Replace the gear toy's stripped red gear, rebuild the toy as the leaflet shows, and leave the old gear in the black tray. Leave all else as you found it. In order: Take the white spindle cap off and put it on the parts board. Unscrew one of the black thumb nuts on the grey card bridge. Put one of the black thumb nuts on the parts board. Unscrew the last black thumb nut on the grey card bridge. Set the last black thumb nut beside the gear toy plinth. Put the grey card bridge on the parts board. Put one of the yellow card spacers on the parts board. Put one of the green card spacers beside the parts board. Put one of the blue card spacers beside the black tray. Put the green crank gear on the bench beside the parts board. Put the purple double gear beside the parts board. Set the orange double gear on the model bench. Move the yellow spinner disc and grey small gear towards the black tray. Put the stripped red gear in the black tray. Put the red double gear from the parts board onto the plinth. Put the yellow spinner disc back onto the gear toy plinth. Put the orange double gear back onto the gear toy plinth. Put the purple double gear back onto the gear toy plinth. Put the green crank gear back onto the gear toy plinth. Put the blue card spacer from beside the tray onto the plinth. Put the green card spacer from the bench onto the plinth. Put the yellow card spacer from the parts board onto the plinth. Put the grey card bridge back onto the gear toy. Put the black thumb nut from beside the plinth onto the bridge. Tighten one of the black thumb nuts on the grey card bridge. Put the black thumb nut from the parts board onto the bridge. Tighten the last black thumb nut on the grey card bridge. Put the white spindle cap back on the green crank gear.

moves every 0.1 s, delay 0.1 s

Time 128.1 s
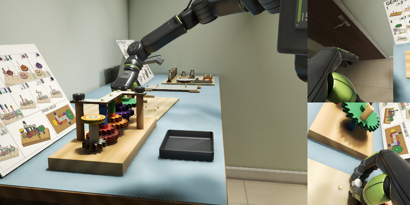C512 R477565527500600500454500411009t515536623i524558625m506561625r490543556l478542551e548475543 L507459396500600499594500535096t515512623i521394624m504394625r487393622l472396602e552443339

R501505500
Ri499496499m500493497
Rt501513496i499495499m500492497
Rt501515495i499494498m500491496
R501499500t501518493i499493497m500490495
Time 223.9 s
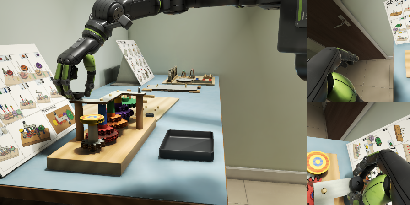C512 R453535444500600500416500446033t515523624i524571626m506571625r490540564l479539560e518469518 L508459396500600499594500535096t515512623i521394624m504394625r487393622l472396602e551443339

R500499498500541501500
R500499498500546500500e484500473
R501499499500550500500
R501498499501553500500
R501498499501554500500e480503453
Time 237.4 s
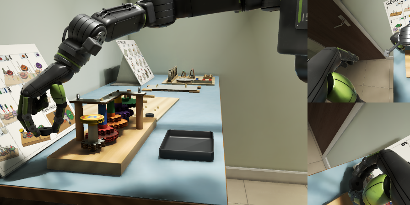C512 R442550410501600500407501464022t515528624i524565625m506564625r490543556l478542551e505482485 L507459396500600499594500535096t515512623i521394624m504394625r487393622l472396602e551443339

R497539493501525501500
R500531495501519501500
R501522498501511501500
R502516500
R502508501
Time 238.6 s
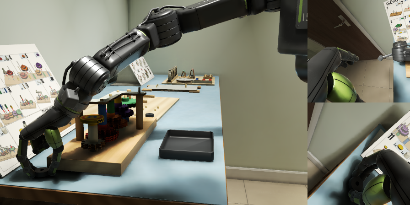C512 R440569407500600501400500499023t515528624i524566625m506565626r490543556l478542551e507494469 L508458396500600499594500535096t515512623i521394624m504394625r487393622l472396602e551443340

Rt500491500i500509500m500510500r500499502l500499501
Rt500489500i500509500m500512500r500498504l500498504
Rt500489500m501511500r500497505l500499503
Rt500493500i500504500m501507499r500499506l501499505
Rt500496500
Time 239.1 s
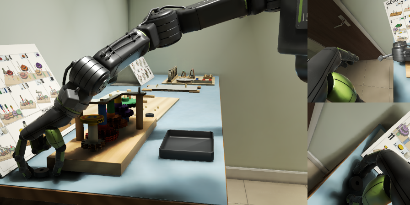C512 R440569407500600501400500498046t515516624i524576625m506578625r490540560l478540554e507494469 L508458396500600499594500535096t515512623i521394624m504394625r487393622l472396602e551443340

Rt500501500i500501500m501500500r500500505l501499505
Rt500508500i500498500m500498500r500500502l500500502
Rt501515499i499494500m499494500r500500499l500500499
R501495500t501520497i499491499m499492499r500500497e499495498
R501487500t501515497m500493499r500500497l501500497
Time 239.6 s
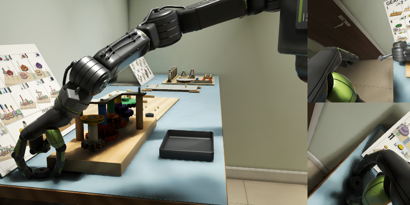C512 R440569407500600501400500498041t515520624i524574625m506578625r490541565l479539558e507494469 L508458396500600499594500535096t515512623i521394624m504394625r487393622l472396602e551443340

R502476500t499490501i501505500m500501501r500500502l500500502
R504465501t500485502i501507500r500500502l500500502
R505456505500501500500t500485502i500507501r500500502
R509453511500502500500t500495500i500502500r500500501l500500501e496476521
R513454518500503500500t500501500r500500501e497476525
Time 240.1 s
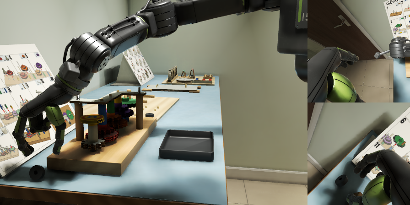C512 R441555408499600501400499499044t515517624i524576625m506575625r490540565l479539559e505487474 L507459396500600499594500535096t515512623i521394624m504394625r487393622l472396602e551443339

R517458526500504500500t500502500i500499500e500478531
R520463532500504499500
R523468536500504499500
R524473539500505499500
R524478541501506499500
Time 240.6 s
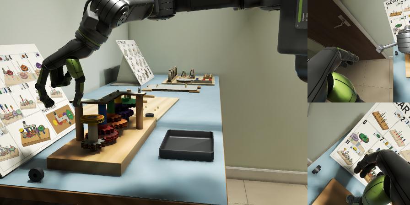C512 R452532425499600500400499507043t515518624i524576625m506575625r490540566l478539559e507474498 L508458396500600499594500535096t515512623i521394624m504394625r487393622l472396602e551443339

R524482542501506499500
R526487543500506499500e519492539
R527490543500506499500
R525493542500506500500
R521499535501504500500
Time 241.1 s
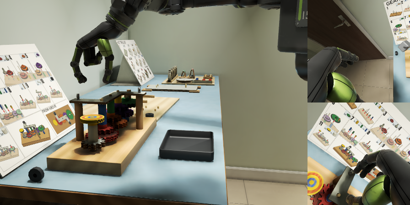C512 R465524449499600500402499518043t515518624i524576625m506575625r490540566l478539559e519471519 L508458396500600499594500535096t515512623i521394624m504394625r487393622l472396602e551443339

R514507522501503499500
R508511510
hold
hold
R502499499
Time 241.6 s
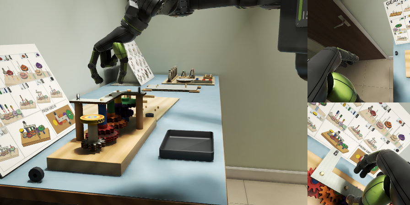C512 R470527457500600500402500522043t515518624i524576625m506575625r490540566l478539559e523472524 L507458396500600499594500535096t515512623i521394624m504394625r487393622l472396602e551443339

R502499500
hold
hold
R501499500
hold
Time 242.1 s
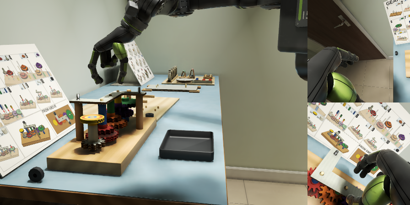C512 R470528457500600500402500522043t515518624i524576625m506575625r490540566l478539559e523472524 L508458396500600499594500535096t515512623i521394624m504394625r487393622l472396602e551443339

hold
R502505498
R503512497
R502517497
R501518498
R502514499
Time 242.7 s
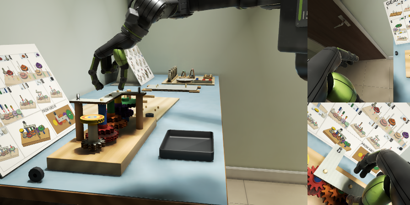C512 R471534457500600501402500522043t515518624i524576625m506575625r490540566l478539559e522475523 L508458396500600499594500535096t515512623i521394624m504394625r487393622l472396602e551443339

R502509500
R502504500
hold
hold
hold
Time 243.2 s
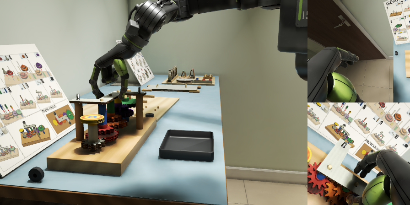C512 R471538457500600501402500522043t515518624i524576625m506575625r490540566l478539559e522476523 L508458396500600499594500535096t515512623i521394624m504394625r487393622l472396602e551443339

hold
R501498499
R501498498
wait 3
Rt500511500i500489500m500495500
R502499500
Rt500505500i500495500m500495500
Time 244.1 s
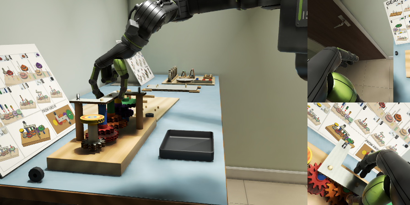C512 R471538456500600501402500522033t515523625i524570626m506573625r490540566l478539559e522476523 L508458396500600499594500535096t515512623i521394624m504394625r487393622l472396602e551443339

R502499500t500499500m500495500
Rt500501500i500498500m501500500
Rt500510498i499494499m500497499r500500499l500500499
Rt501517496i499490498m500494498r500500497l501500497
Rt502521494i498488497m499491497
Rr500500497l501501497
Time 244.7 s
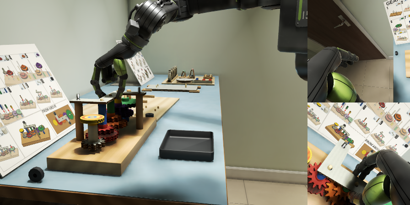C512 R471538457500600500402500522028t515526625i524568626m506569625r490540564l479539558e522476523 L507459396500600499594500535096t515512623i521394624m504394625r487393622l472396602e551443339

Rt502521494i498487497m500491497r500500497
Rl500500498
Rr500500497l500500498
hold
Rr500501497l500501498
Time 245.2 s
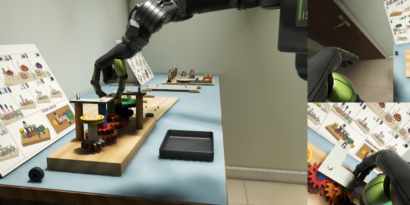C512 R471538457500600501402500522027t515526624i524568626m507568625r490540559l479540554e522476523 L508458396500600499594500535096t515512623i521394624m504394625r487393622l472396602e551443339

R502499499
R502497499
R502493499r499501499l500501499
R502489499
R502488500
R502488500t502520494i499487496m499491497r500501499l500500499e499492500
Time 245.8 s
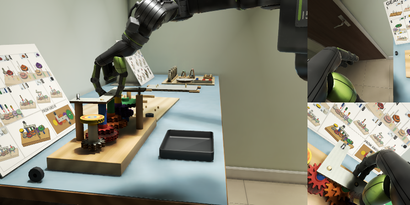C512 R471536456500600500402500522027t515527624i524568626m507568625r490542557l478542552e522475523 L507459396500600499594500535096t515512623i521394624m504394625r487393622l472396602e551443339

R502487500e499494499
R503487500e500497500
R503488500
R502491500
hold
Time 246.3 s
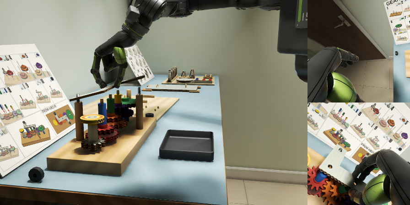C512 R471530456500600500402500522022t516531624i524566626m506568625r490543556l478542551e522473523 L508458396500600499594500535096t515512623i521394624m504394625r487393622l472396602e551443339

R502497499
Rt501514496i500498500m500489496
Rt500512496i500499500m500490496
R501499500500500501500t500509498i500500501m500492497
R502500499500500502500t500506498i500502501m500493497
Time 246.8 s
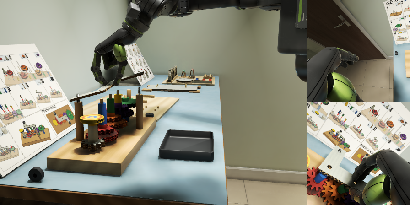C512 R471529456500600500402499522018t516532623i523560624m506570626r490543556l478542551e522472523 L508458396500600499594500535096t515512623i521394624m504394625r487393622l472396602e551443339

R502501499500500503500t500504499i500503501m500494497
R503502499500500505500t500501500i500502500m500496499r500500501l501500501
R503503499500500506500t499492502i500504500m500502501r500498509l501498508
R501498500500500500500m500502502
Ri500502501
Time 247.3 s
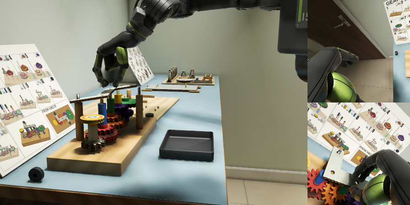C512 R471530456492600500403492522015t516534623i523563625m506564624r490542559l479541553e523474524 L507459396500600499594500535096t515512623i521394624m504394625r487393622l472396602e551443339

R501497499r500500502
Rr500500501l500500501
hold
Rt500497501i500502500m500502500
R498499501500498497500t500488501i500512500m500512500
R494499504499494493500t500488500
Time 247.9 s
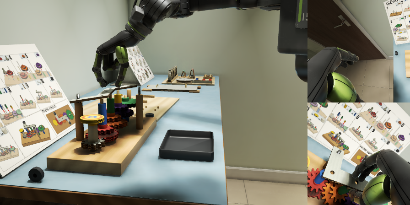C512 R471530456496600500402496521025t515527625i523567626m506567626r490541566l479539559e523473524 L508459396500600499594500535096t515512623i521394624m504394625r487393622l472396602e551443339

R492499506498491491500
R491499507498490490500
R492500506498492491500
R495501504499494493500
R499503502
